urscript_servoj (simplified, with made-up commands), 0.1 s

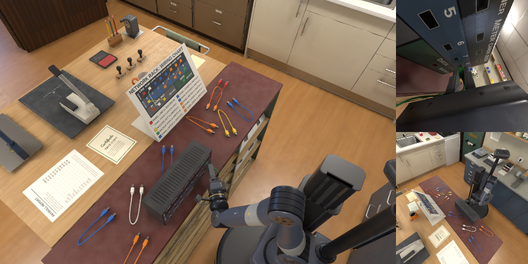R joints 73 24 120 -113 74 -123, -16 -436 946, -71 -70 -1, 0 -1 100, 13. Torso joints 338. Base. Camera 473 -171 2005, -48 -32 -82, -57 82 0
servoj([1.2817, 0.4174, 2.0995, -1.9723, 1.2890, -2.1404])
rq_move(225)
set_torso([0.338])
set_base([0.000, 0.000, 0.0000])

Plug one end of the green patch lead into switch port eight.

servoj([1.2880, 0.4240, 2.0926, -1.9829, 1.2885, -2.1364])
rq_move(254)
